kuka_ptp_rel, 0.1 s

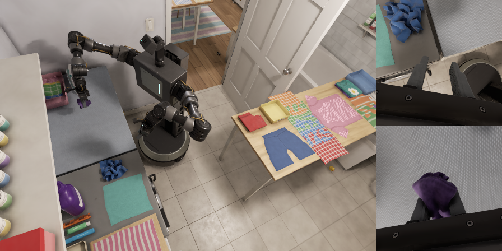R joints 121 42 -119 114 -68 8 -1, 528 -297 977, 19 4 -98, -33 -94 -10, 26. L joints 117 53 -88 134 -71 8 122, 466 220 1070, 35 -35 -87, -80 -59 -9, 38. Torso joints 678. Base. Camera 876 827 2238, -48 -30 -83, -64 76 9

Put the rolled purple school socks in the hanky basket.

R: PTP_REL {A1 -0.10, A2 -0.10, A3 -0.03, A4 -0.23, A5 0.04, A6 0.04, A7 -0.13}
R: GRIP(25.3)
L: PTP_REL {A1 -0.11, A2 -0.03, A3 -0.06, A4 -0.21, A5 0.02, A6 -0.03, A7 -0.20}
SET_base({forward 2.7, left 0.0, turn_left 0.03})
